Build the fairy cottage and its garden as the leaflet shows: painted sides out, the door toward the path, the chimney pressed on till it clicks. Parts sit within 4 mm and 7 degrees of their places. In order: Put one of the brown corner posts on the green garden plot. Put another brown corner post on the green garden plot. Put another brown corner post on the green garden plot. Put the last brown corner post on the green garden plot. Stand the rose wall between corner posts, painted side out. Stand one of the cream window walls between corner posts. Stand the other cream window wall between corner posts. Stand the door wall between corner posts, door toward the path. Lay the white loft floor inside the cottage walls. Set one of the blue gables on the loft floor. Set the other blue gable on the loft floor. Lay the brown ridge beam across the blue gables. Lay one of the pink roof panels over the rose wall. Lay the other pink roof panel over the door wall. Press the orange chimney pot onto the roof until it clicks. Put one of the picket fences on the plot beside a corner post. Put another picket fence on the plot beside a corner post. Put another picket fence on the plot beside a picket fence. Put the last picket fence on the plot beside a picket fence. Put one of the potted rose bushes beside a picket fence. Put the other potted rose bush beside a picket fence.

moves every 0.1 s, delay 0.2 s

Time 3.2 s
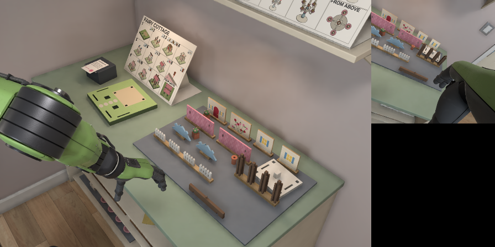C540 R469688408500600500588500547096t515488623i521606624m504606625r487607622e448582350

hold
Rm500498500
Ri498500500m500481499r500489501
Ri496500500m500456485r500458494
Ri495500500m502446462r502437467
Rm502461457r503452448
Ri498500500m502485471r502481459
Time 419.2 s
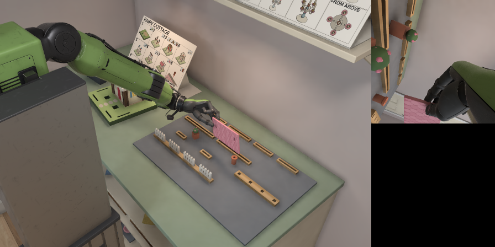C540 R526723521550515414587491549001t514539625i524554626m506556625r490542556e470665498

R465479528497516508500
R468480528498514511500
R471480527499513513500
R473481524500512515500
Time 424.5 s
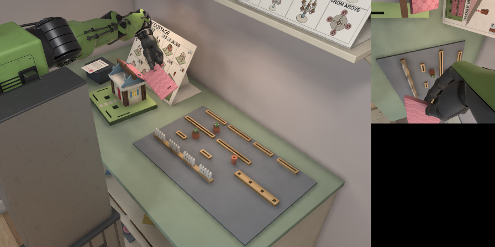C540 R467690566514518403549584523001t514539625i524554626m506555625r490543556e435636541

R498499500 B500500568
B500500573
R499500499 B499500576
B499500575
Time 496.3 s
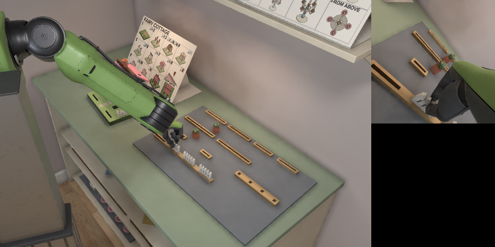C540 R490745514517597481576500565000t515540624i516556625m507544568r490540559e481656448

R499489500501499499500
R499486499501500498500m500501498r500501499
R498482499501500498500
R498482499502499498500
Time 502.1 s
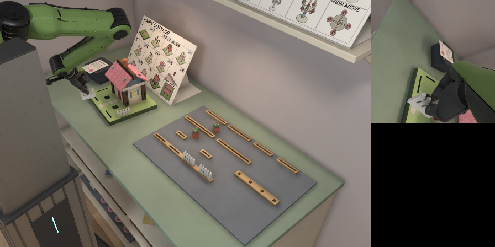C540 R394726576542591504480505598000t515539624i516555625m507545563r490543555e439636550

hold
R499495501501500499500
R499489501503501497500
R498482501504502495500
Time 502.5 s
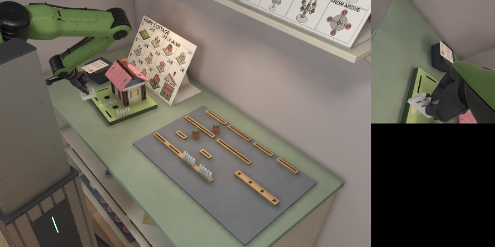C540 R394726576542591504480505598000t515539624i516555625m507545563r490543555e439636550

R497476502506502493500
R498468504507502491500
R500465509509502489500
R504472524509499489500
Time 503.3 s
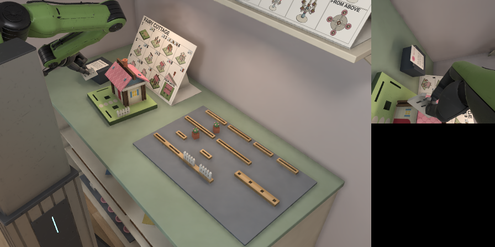C540 R395707589561576522479489597000t515539624i516555625m507545563r490543555e434633558

R504512545500491499500
R502514537498492502500
R501516529496492504500
R501518520494493505500
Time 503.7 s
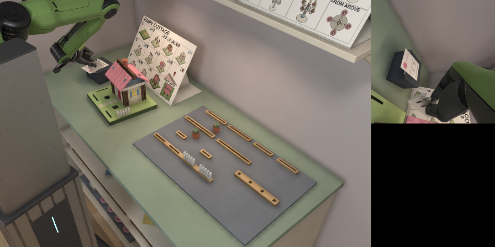C540 R397711610561573532466488593000t515539624i516555625m507545563r490543555e428624566

R501519514493494506500
R500516509493496507500e496496503
R500512506494497506500
R500511503495497504500
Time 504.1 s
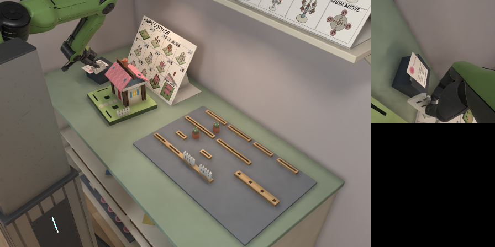C540 R398719618553580530458494591000t515539624i516555625m507545563r490543555e425621568

R500510501496498504500e506506495
R500509500496498505500e506506494
R500509500495498505500e504503497
R501509500495498504500
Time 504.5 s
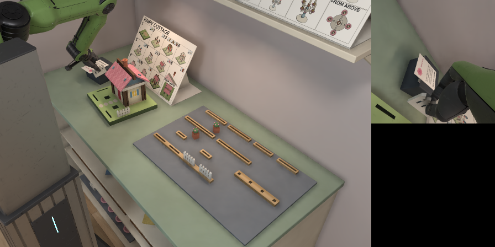C540 R398724619546585526455497589000t515539624i516555625m507545563r490543555e425621568

R501508499496499504500
R500508499496499504500
R501508498496498505500
R501508498495498504500
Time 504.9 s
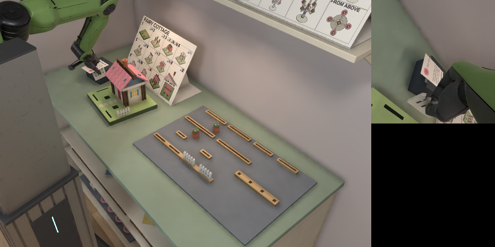C540 R398728619540589521453500588000t515539624i516555625m507545563r490543555e426622567

R501507498495498504500
R501507499496499504500
R502507499497499505500
R503507499497498505500
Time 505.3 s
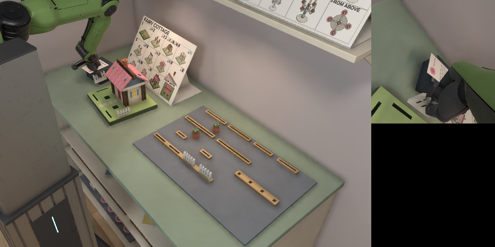C540 R398731618534593516450503587000t515539624i516555625m507545563r490543555e427623567

R503507499498498505500
R502507499499498504500
R501507499500498504500
R501507500500498503500
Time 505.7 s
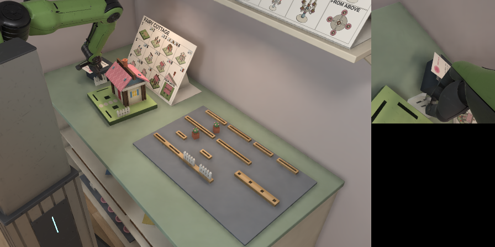C540 R399734618527595513448503586000t515539624i516555625m507545563r490543555e430627563

R501507500501499502500
R501506500502499501500
R500506499501499501500
R500506499501500501500
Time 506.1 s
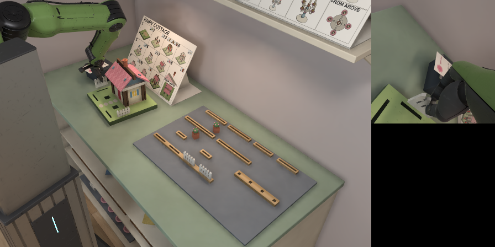C540 R400737617523596514446500584000t515539624i516555625m507545563r490543555e434633558

R499506499501500501500
R499504499
hold
hold
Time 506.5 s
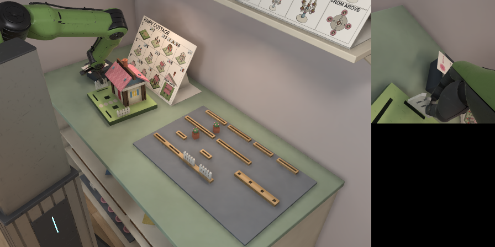C540 R400740617521596516446498584000t515539624i516555625m507545563r490543555e436638553

R500500500
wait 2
R500500500500501500500
R500500500500502500500
R500500500500502500500
R500500500500502500500
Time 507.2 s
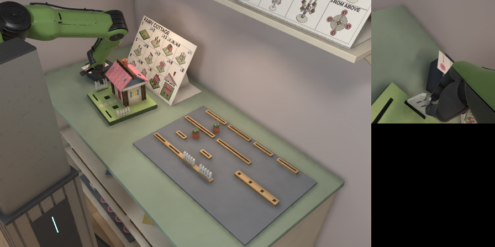C540 R400740617521596516446498584000t515539624i516555625m507545563r490543555e436639553

R500500500500502500500
hold
R500500500500501500500
R500501500
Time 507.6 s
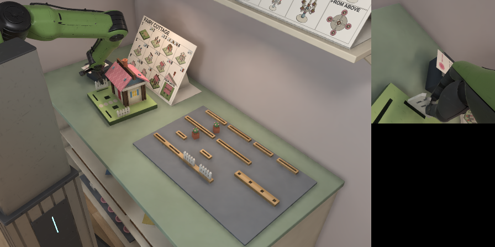C540 R400740617521596516449497586000t515539624i516555625m507545563r490543555e436639553

R500502499
R500502499
R500502500501500500500
R500502501
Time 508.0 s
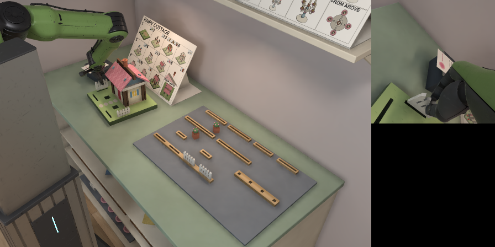C540 R400741617521596516449497586000t515539624i516555625m507545563r490543555e436640552

R500502500
R500502499
R500503499
R500503500
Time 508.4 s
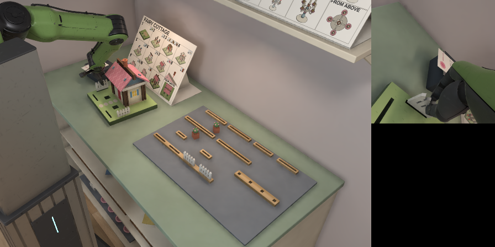C540 R400742617521596516449497586000t515539624i516555625m507545563r490543555e436642551

hold
R499502500500500501500
R499503500
hold
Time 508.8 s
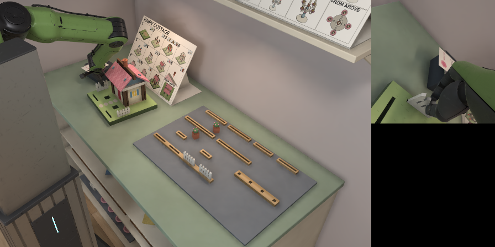C540 R400743617521596517449496586000t515539624i516555625m507545563r490543555e436644549

R500501500
hold
Rt503513496i502489496
hold
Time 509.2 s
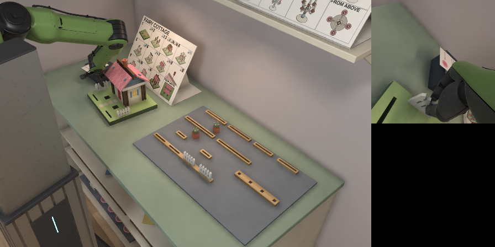C540 R400743617520596517449495586000t515539624i516555625m507545563r490543555e436645549

hold
hold
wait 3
R499500500500499499500
hold
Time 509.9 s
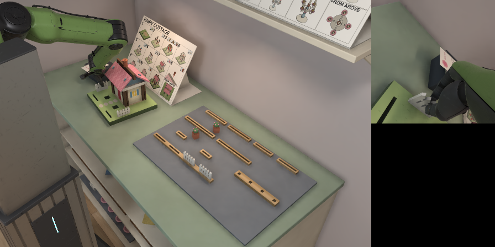C540 R400743617520596517449495586000t515540624i516556625m507545563r490543555e436645548

R500501499
R500502499
R500503500500500500500
R500503500
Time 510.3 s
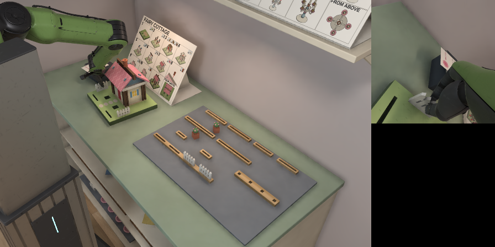C540 R400744617521596517448496586000t515540624i516556625m507545563r490543555e436646548

R500503500500500500500
R499502500
R499502500
R500502500500500500500
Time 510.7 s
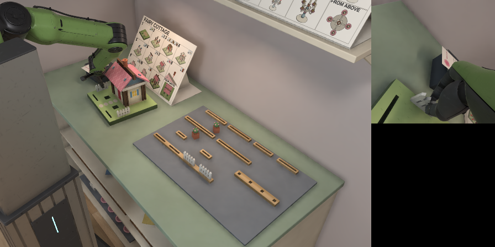C540 R400745617521596518448495585000t516540624i516556625m507545563r490543555e436648547

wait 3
Rt501506498i501494498
Rt499500500i500499500
Rt500498500i500501500
Rt501497500i500503500
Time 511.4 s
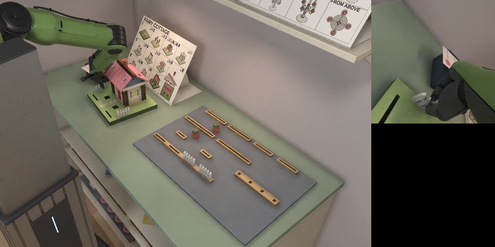C540 R400746617521596518448495585000t515540624i516556625m507545563r490543555e436649546

Rt501497500i500504500
Rt500493500i499507500m500500502r500499503
Ri499504500m500497504r500499505
Rm500499505r500499505
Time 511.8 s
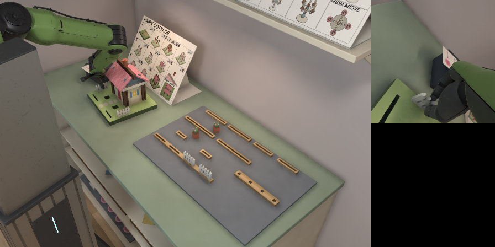C540 R400746617521596518448495585001t516536625i516559625m507545563r490543555e436649546

Ri500501500m500498505r500499505
Rt500499500m499500507r500499505
R500498500r500499504
R500494500r500499503
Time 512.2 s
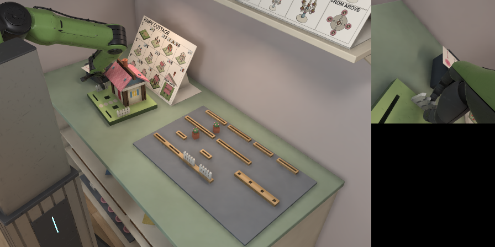C540 R400746617521596518448495585008t515531625i516563626m507543568r490542561e436649546

R499491500499500499500m500501502
R500489500499500499500
R500489500498500499500i499500500
R500490499498501499500
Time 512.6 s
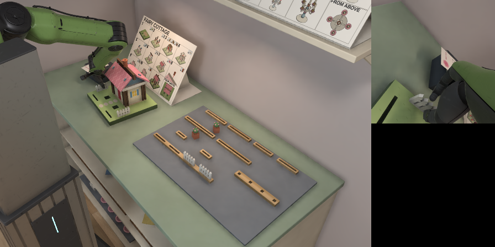C540 R400744617521596518448496585009t515530625i516564626m506543574r490540566e436646548

R499490499t500496500i500503500
R498490498498502498500i500503500
R497492494499503498500
R495495489499505498500
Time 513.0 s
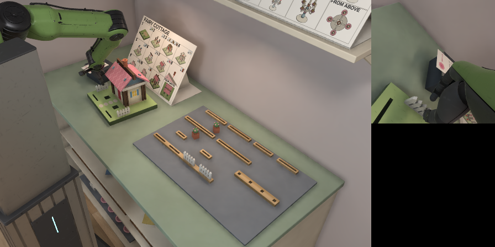C540 R400739617522596515449498586010t515529625i515565626m506544574r490540566e436638553

R493495483499507498500
R491494478500508498500
R490493474500509498500
R491491471501510498500
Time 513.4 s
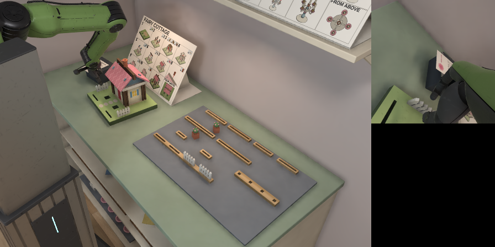C540 R398737613526596512455501589014t515526625i515567626m506544574r490540566e434632557

R493490469501510498500
R494488469502510498500
R496485468502509498500
R497483467502509498500
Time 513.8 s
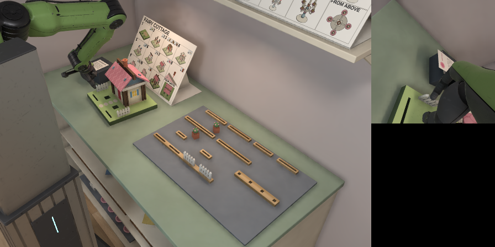C540 R394733601530595510468500595015t515526625i515567626m506544574r490540566e434630558

R498482468503509498500
R500481469503509498500
R502481472503507498500
R502483476503506499500
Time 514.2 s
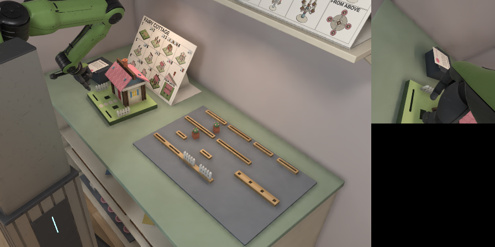C540 R392726588534594509482497598015t515526625i515567626m506544574r490540566e432627561

R501486481502505499500
R501490487501504499500
R502494492501502499500
R501497496
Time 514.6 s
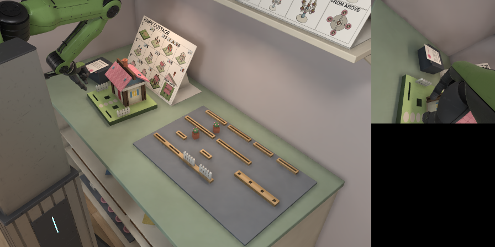C540 R393718578536593510491493599015t515526625i515567626m506544574r490540566e429624564

hold
hold
hold
B497500496
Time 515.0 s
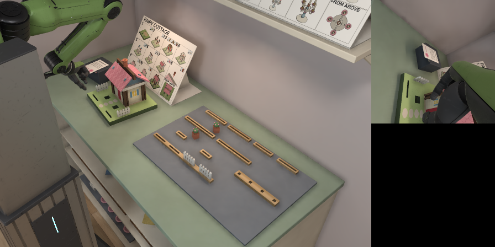C540 R393717576537593510492493599015t515526625i515567626m506544574r490540566e430624563

B489500487
B476501473
B464501458
R505499496 B453502445
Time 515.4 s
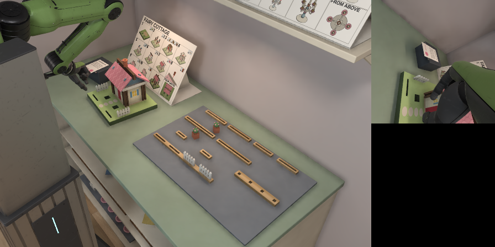C540 R395717574537592509493493600015t515526625i515567626m506544574r490540566e433624561

B444503436
B438504430
R500499499500501500500 B435505427
B435505427
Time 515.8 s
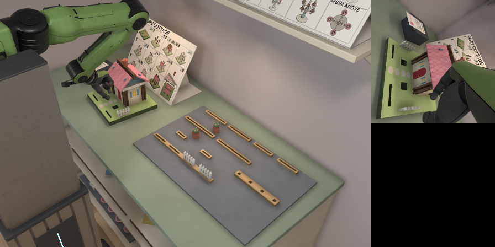C540 R426717555538592504508493599015t515526625i515567626m506544574r490540566e460624538

B436505430
B441504436
B449504445
R497500502 B459503456
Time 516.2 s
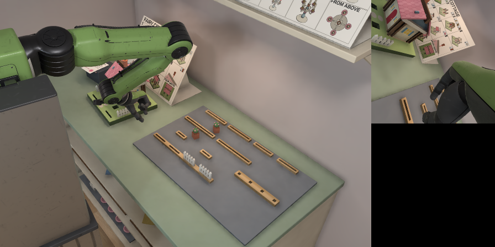C540 R465717519538593496529493595015t515526625i515567626m506544574r490540566e495625493

B469502469
R498500503 B482501483
R498500503500499500500
hold
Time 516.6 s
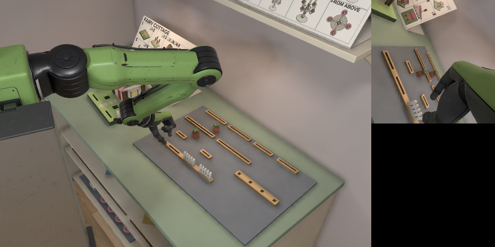C540 R485717490537593491542493590015t515526625i515567626m506544574r490540566e512625460

hold
hold
hold
hold
